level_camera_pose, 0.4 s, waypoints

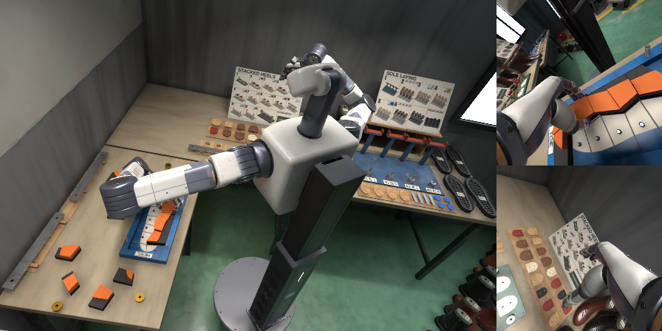R 313 689 1349, 0 100 0, -50 0 86, 96, tips 15 -12 123, 21 106 124, 4 106 125, -13 107 122, -28 104 102. L -162 1020 785, 7 100 0, -100 7 1, 44, tips 15 -16 124, 23 -74 125, 6 -77 125, -10 -43 56, -22 -42 51. Camera 1066, 11 68 73, 99 -16 0
R578672587500600500450500586096t500500500i500500500m500500500r500500500l500500500 L460755446507600500400507501044t500500500i500500500m500500500r500500500l500500500

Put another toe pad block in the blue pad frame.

L459757447507600500400507501029t501482497i499509498m501509498l501500500
